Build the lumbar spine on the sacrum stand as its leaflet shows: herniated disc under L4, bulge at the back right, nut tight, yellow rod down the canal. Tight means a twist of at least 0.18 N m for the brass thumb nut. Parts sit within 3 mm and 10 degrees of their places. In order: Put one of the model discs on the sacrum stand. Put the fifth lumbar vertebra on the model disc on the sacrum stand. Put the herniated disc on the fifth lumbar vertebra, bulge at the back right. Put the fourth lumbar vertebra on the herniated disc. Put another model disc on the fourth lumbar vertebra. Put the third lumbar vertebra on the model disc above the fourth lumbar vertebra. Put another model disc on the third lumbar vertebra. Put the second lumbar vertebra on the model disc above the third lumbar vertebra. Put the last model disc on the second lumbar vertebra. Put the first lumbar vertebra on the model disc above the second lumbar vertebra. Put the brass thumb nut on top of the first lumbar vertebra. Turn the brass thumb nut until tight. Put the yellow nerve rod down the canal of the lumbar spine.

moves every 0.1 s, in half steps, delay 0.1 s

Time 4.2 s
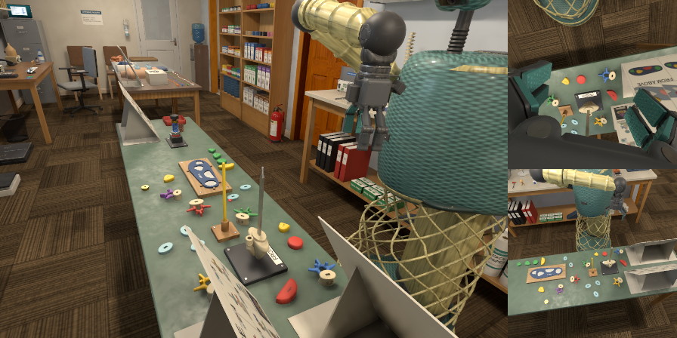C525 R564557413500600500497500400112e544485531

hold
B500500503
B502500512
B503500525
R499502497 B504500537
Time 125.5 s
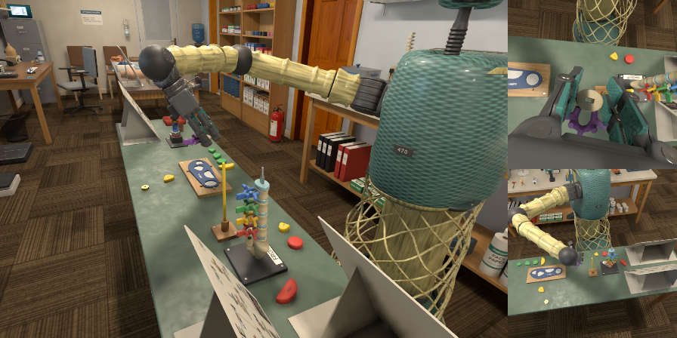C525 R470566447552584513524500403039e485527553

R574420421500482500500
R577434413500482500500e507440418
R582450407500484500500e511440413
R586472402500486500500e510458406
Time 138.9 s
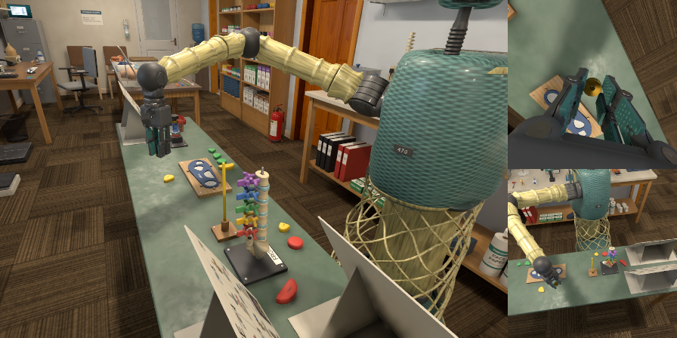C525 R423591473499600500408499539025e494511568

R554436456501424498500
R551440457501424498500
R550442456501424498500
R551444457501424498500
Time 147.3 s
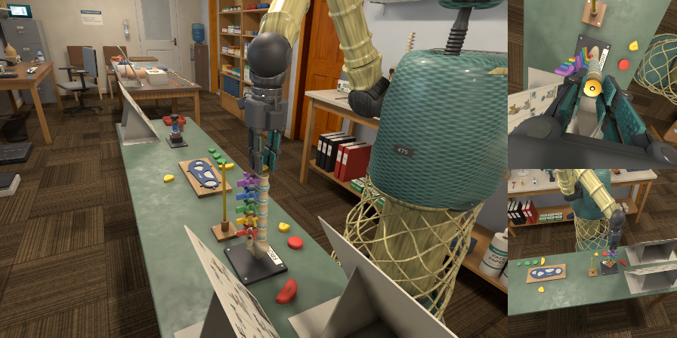C525 R506568402500600499590501544025e545443495

hold
R501500503501488498515e470512520
R500496500503472499509e446524535
R499496502500440500500
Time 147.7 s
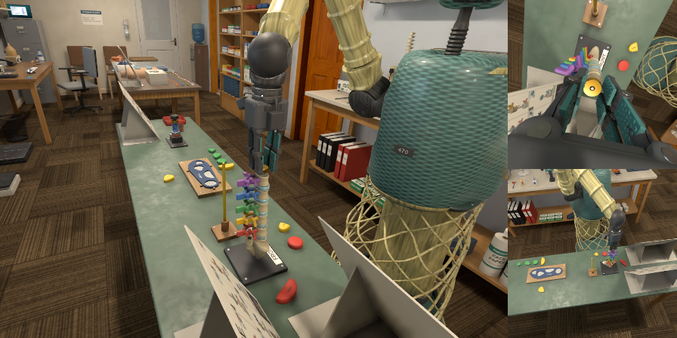C525 R506568402500600500588500547026e543444496

R502498501500410500500
R503500499500396500500
R501500498500394500500
R500500500501394498500
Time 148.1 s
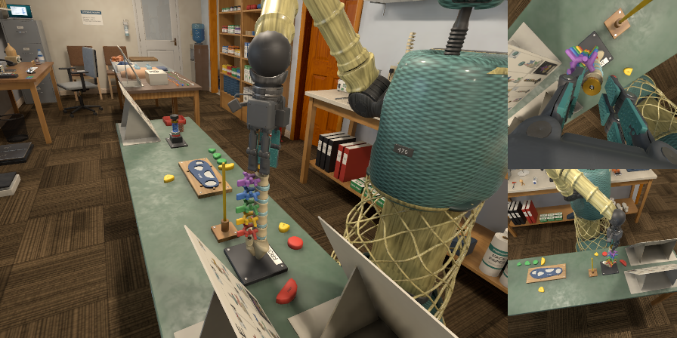C525 R506567403500600500538500592034e529452505

R500500500501396498500
R501500498500396500500
R501500498500394500500e453544523
R500500500500394500500
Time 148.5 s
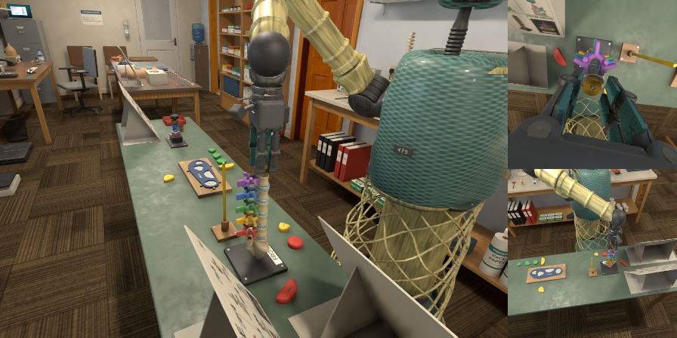C525 R506567402500600500461500592034e516463513

R500500500500396500500
R502500501500394500500
R502500501501394498500
R503500499501394498500
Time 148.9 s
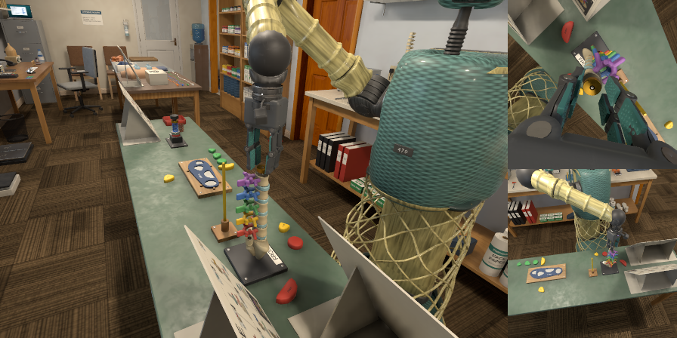C525 R506567403500600500407500537034e507473517

R501502498500396500500
R501502498500394500500
R501500498500394500500
R501500498500394500500
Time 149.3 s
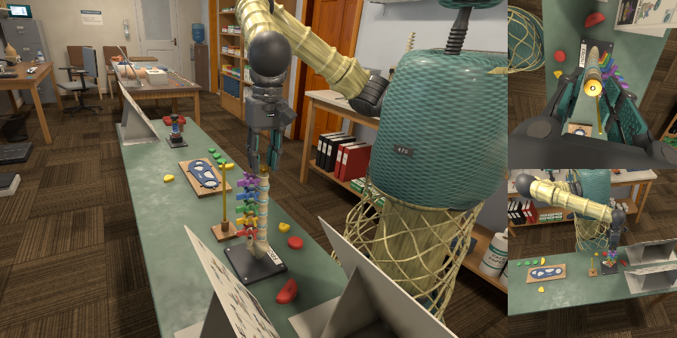C525 R506567402500600500409500459034e500482519

R500500500500394500500
R500500500501394498500
R501500498501400498500
R501506498500426500500e496508500
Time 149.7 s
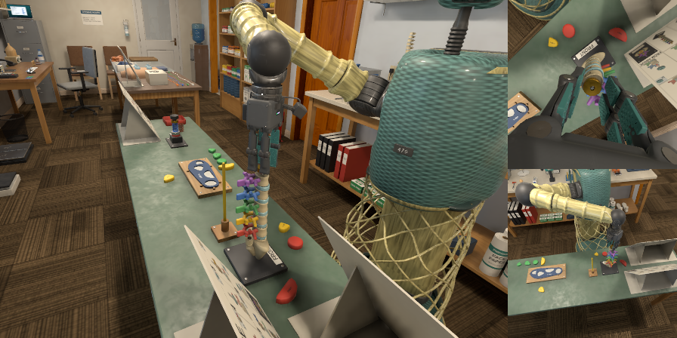C525 R506567402500600500465500406034e495491521

R502508501500456500484
R502504501500484500500
R500502500500510500500
R500502500500552500500
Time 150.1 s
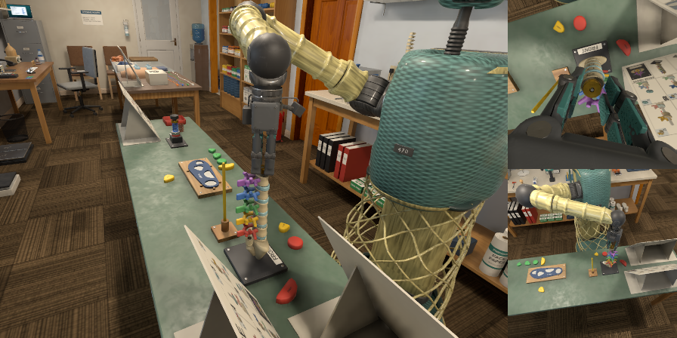C525 R506568402500600500492500400034e494493521

R503500499500586500500
R503498499499600502500
R503498499500604500500
R503498499500604500500
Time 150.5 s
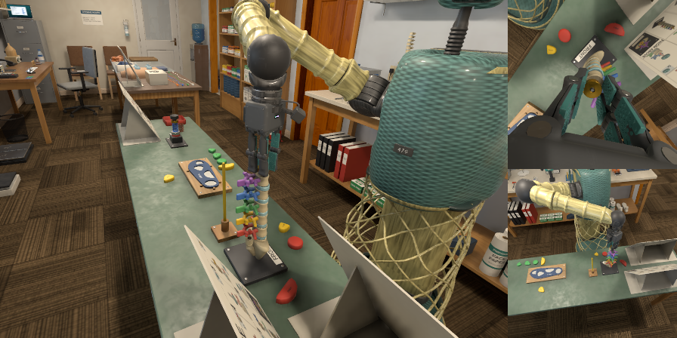C525 R506569402500600500434500425025e497487520

R502498501500604500500
R502498501500604500490
R502500501502604501500
R502500501502604501500e538450484
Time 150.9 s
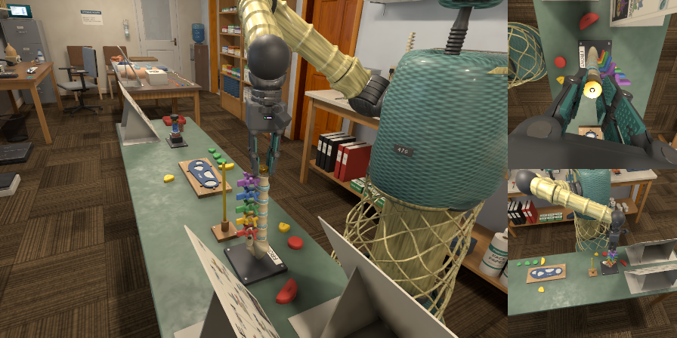C525 R506569402500600500401500483025e502479519

R503498499500604500500
R502498501500604500500
R502498501502604501500
R503498499502604501500
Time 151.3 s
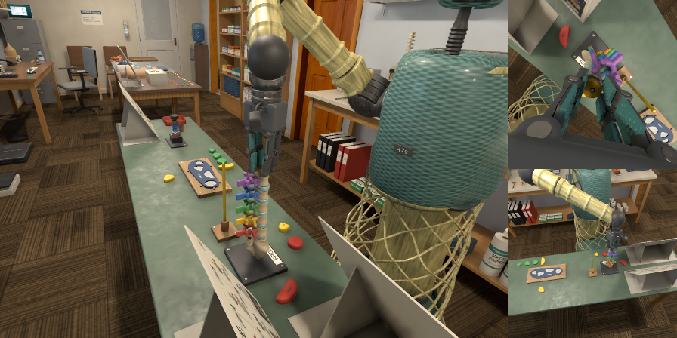C525 R506569402500600500418500558025e510469515

R503498499500604500500e554448471
R501498498500606500500
R501498498502606501500
R503500499502604501500
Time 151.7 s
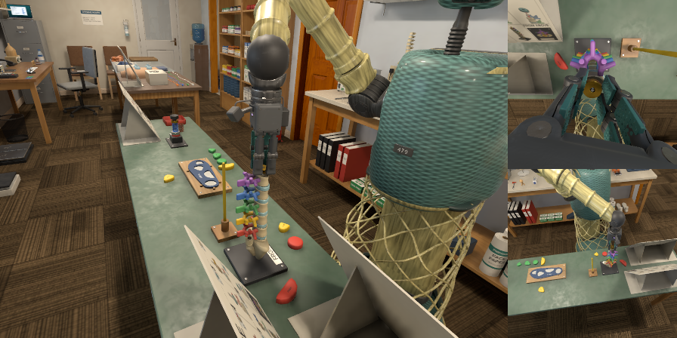C525 R506569402500600500483500599025e520458510

R503500499502604501500
R503500499502604501500
R503500499502604501500e575458452
R503498499502604501500
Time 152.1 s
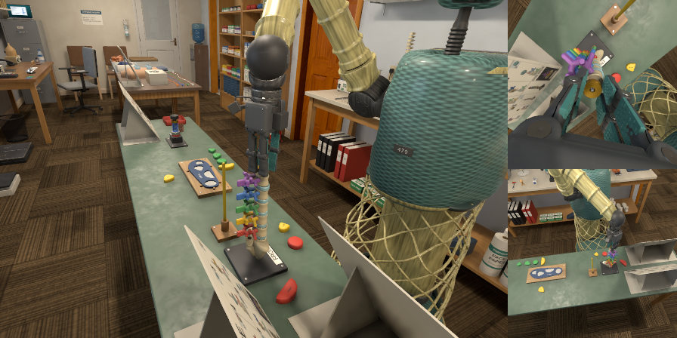C525 R506569402500600500566500575025e533449502

R503498499502600501500
R502498501502582501500e538484473
R502498501502560501500e504498495
R502498501500532500500
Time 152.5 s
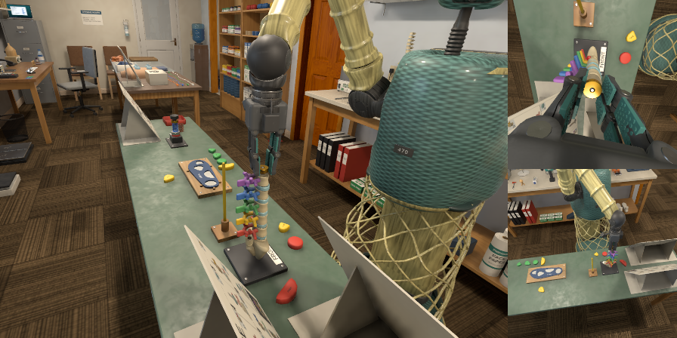C525 R506569402500600500598500518025e546443493

hold
hold
R503492499500488500514e473510521
R501486498500472500509e450520540
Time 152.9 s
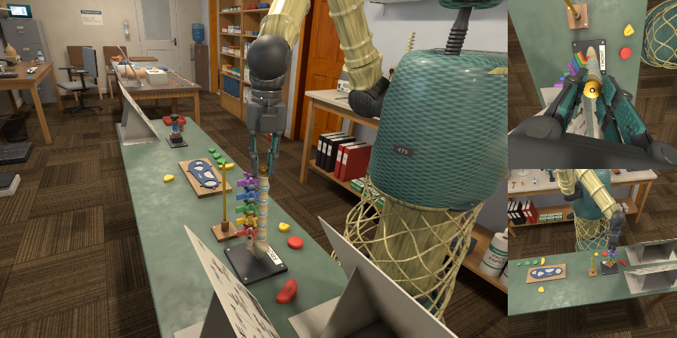C525 R506569402500600500600500509025e546443493

R500488500500440500500
R500498500500410500500
R500504500501396498500
R500502500501394498500
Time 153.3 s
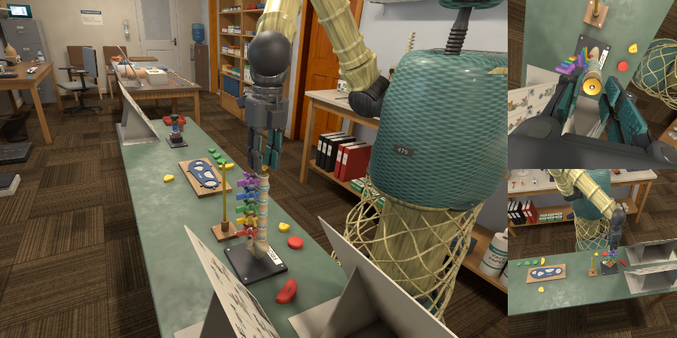C525 R506567402499600500582500557034e534449502

R500500500500396500500
R500500500500396500500
R500500500500396500500
R500500500500396500500
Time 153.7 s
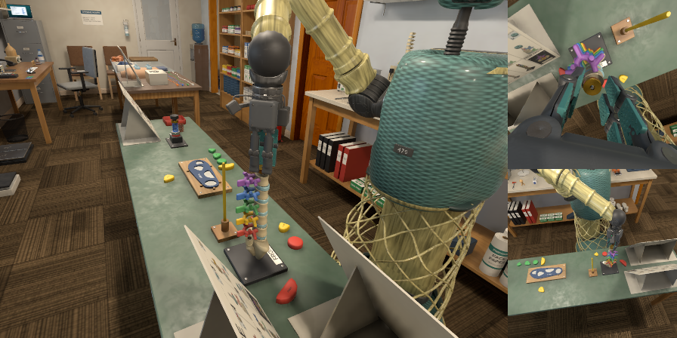C525 R506567402500600500527500596034e520459510

R502500501500396500500
R503500499501396498500
R501500498501396498500
R498500499500394500500
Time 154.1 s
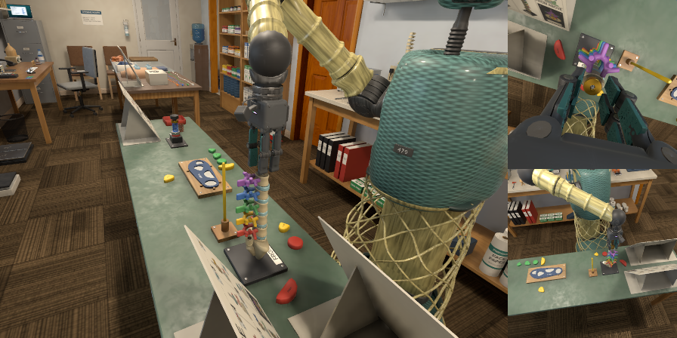C525 R506567402500600500443500582034e509470516

R500500500500394500500
R502500501500396500500
R501500498501396498500
R501500498501396498500
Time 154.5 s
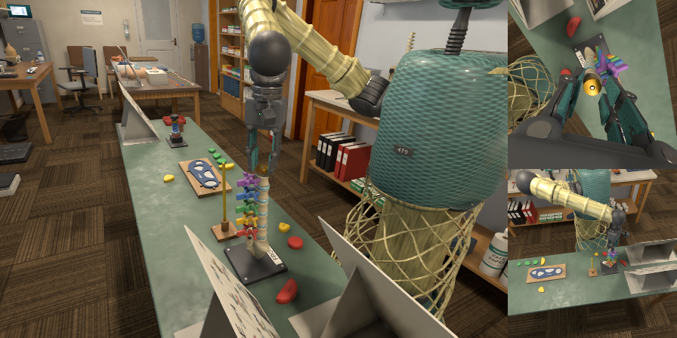C525 R506567402499600500401499517034e502480519

R501502498500396500500
R502502501500394500500
R502500501500394500500
R500500500500396500500
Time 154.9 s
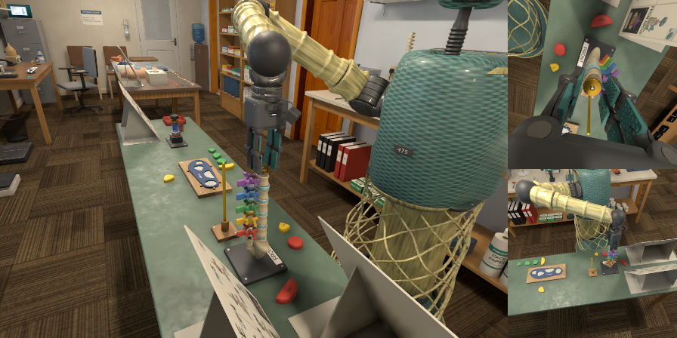C525 R506567402500600500419500442034e496488520

R500500500500396500500
R501500498500400500500
R502504501500426500500e496508498
R500508500500456500484
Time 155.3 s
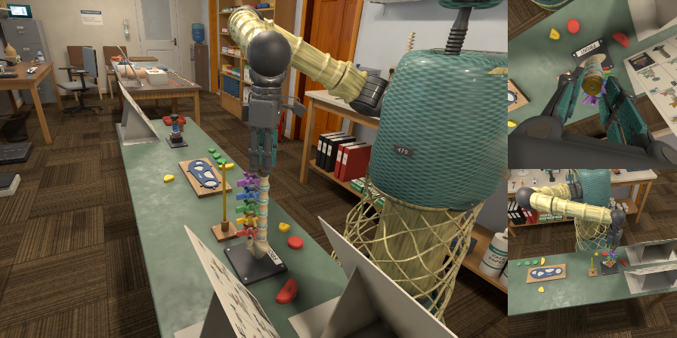C525 R506567402500600500479500402034e492496521

R502506501500484500500
R500504500502510501500
R500500500502550501500
R500500500500586500500
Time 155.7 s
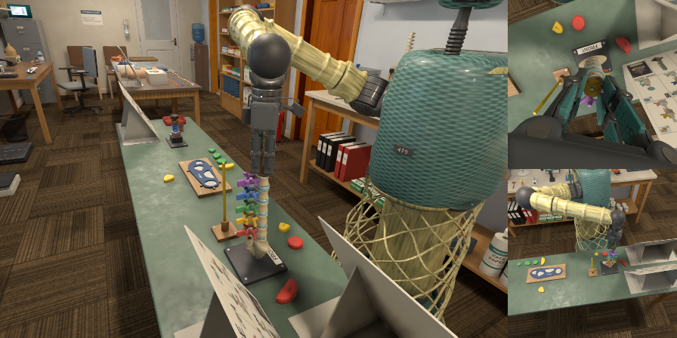C525 R506568402500600500483500401025e492495521

R500502500500602500500
R500502500500606500490
R500502500500606500500
R500502500500606500500
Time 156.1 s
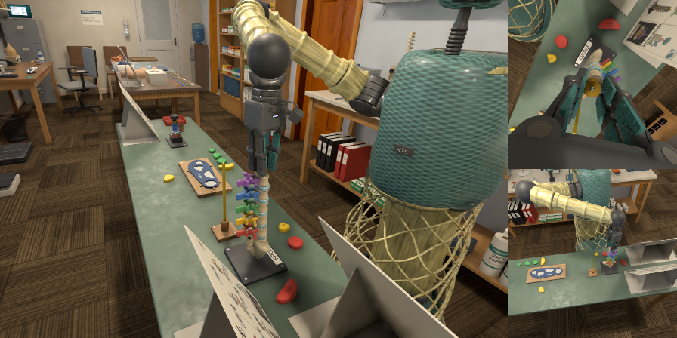C525 R506568402500600500421500439025e496489520

R500502500500604500500
R500502500500604500500
R500502500502604501500
R500502500502604501500
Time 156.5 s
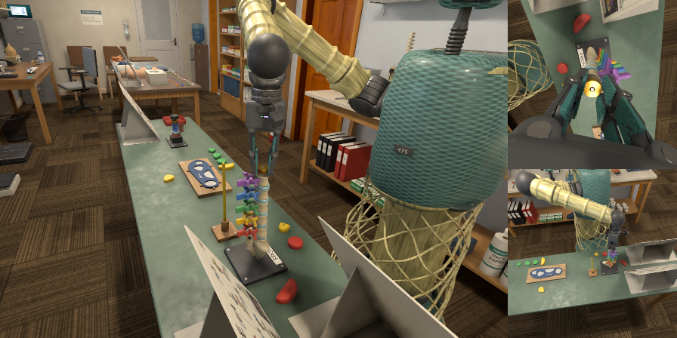C525 R506568402500600500400500504024e501480519

R500502500502604501500e539448484
R500502500500604500500
R500502500502604501500
R500502500502604501500
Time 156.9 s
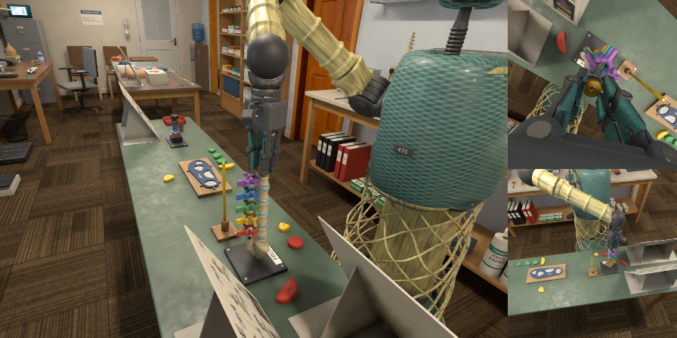C525 R506568402501600500439501579024e509470516

R501502498501604503500
R501502498501604503500
R501502498502604501500
R501502498502604501500
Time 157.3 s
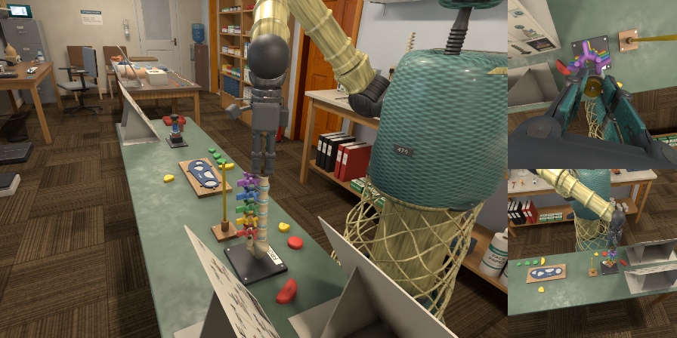C525 R506569402500600500512500599024e518460511

R501502498502604501500
R501502498502604501500e571452457
R501502498500604500500
R501500498501602503500
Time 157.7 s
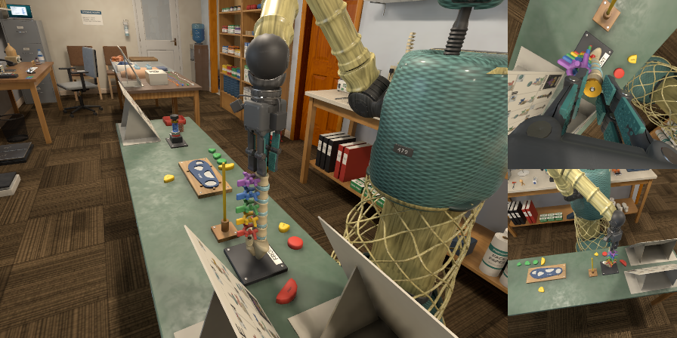C525 R506569402501600500579500562024e531450503

R501500498501584503500e538480473
R501500498502560501500
R500500500500532500500
hold
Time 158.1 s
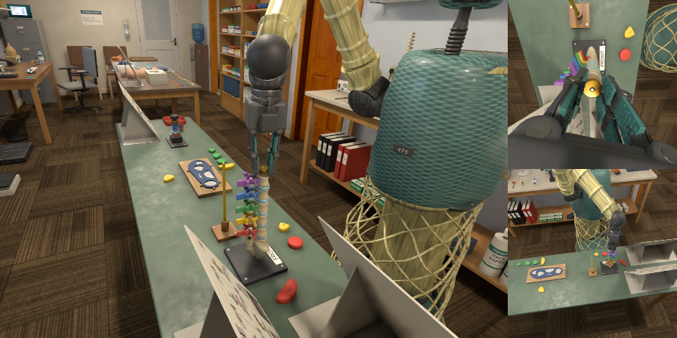C525 R506569402500600500599500511024e540445497

R501500498
hold
R501498498500498500514
R501496498500488500510
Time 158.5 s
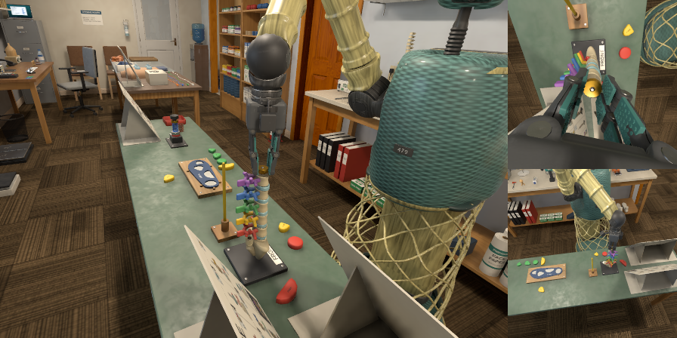C525 R506569402500600500600500509024e541445496

R501492498500472500500
R500494500500440500500
R499498502500412500500
R499500502500398500500
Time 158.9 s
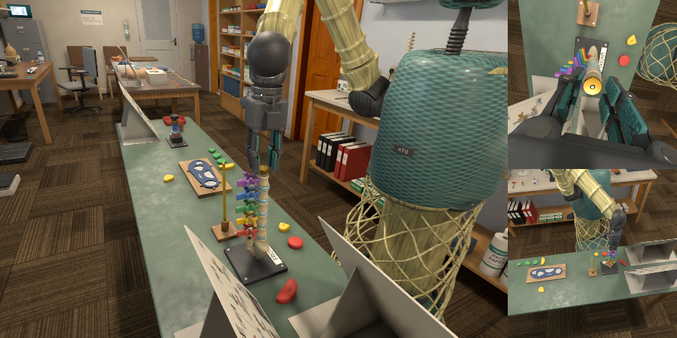C525 R506567402500600500591500541034e537447500

R499500502500396500500
R502498501500396500500
R503500499500396500500
R501500498500396500500
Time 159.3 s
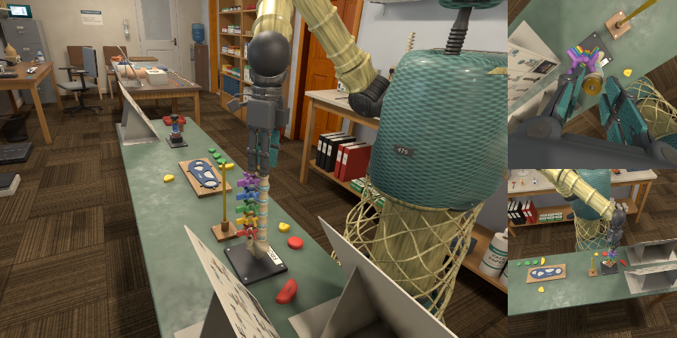C525 R506567402500600500536500593034e523456509

R500502500500394500500
R500500500501394498500
R500500500501396498500
R501500498500396500500
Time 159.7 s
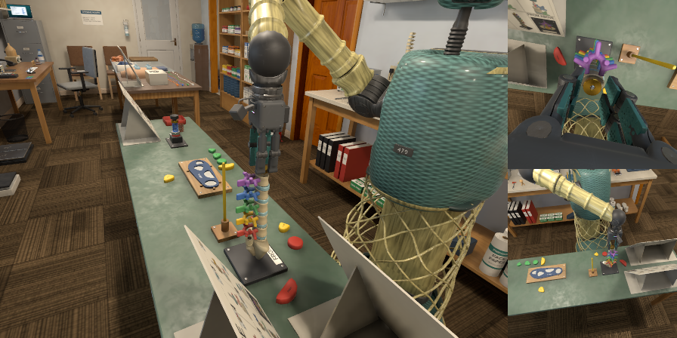C525 R506567402500600500459500591034e511467515

R503502499500396500500
R503500499500396500500
R500500500501396498500
R500502500501394498500
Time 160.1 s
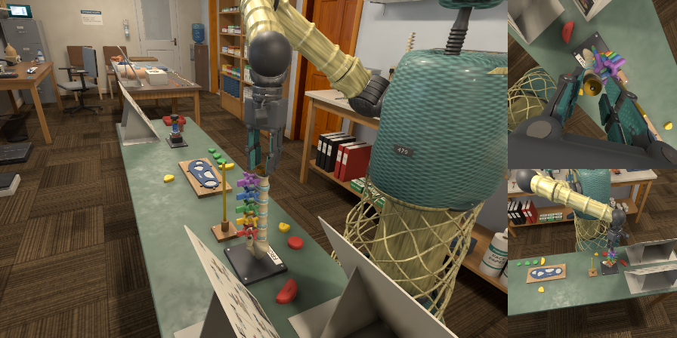C525 R506567402499600500407499536034e503477518

R500502500500394500500
R502502501500396500500
R502500501500396500500
R501500498500396500500
